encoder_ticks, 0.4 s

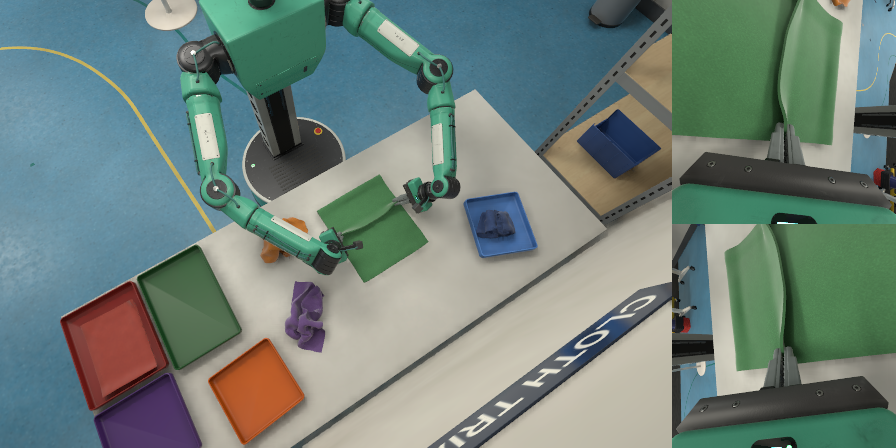R joints 74 22 -87 53 118 -88 -56, 672 -118 814, -42 47 -77, 88 0 -48, 3. L joints 79 24 -99 53 128 -85 -60, 668 132 811, -43 -47 -77, -87 1 49, 3. Torso joints 596. Base. Camera 1019 -326 2015, -31 17 -94, 53 85 -1
2891,2304,1061,2646,3396,1045,1406,3,2948,2316,921,2654,3509,1086,1363,3,596,0,0,2048

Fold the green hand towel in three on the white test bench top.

2889,2300,1061,2640,3394,1044,1404,0,2947,2314,922,2650,3508,1086,1362,1,596,0,0,2048
